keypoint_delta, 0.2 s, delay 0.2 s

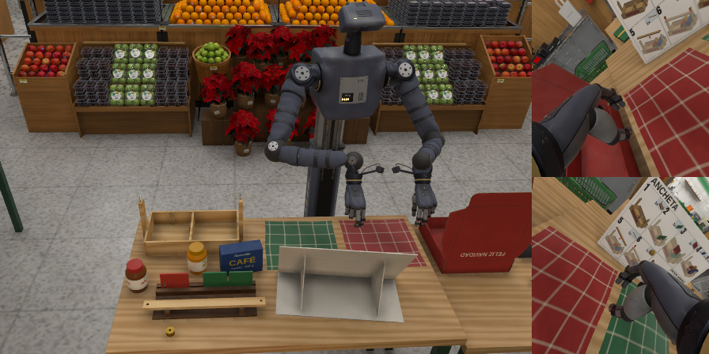R 372 1109 1377, 0 100 0, 5 0 -100, 42, tips 15 19 124, 24 75 125, 6 75 125, -10 41 66, -22 39 60. L 604 1109 1388, 0 100 0, -5 0 100, 42, tips 15 -18 124, 24 -75 125, 7 -76 125, -10 -40 66, -21 -39 59. Base. Camera 1231, 1 56 83, 100 -2 0

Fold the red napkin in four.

R498546499499500505500500496t500500500i500500500m500500500r500500500l501500499 L497547497500500504501499495t500500500i500500500m500500500r500500500l500500500 B500500500
